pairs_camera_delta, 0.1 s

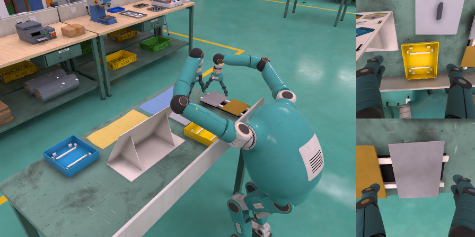R 258 -187 1957, 0 82 57, -78 -36 52, 126, tips 0 -83 141, 12 82 142, -12 82 142. L 93 -132 1592, 0 82 57, 71 -40 57, 126, tips 0 75 145, 12 -74 147, -12 -74 147. Base. Camera 1052, 0 -82 -57

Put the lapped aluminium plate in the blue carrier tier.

R: position x=-2 y=+28 z=+19 rotation rx=+0.0 ry=-0.1 rz=+0.0 thumb thumb_x=+0 thumb_y=+0 thumb_z=+0 index index_x=+0 index_y=+0 index_z=+0 middle middle_x=+0 middle_y=+0 middle_z=+0 | L: position x=+0 y=+0 z=+0
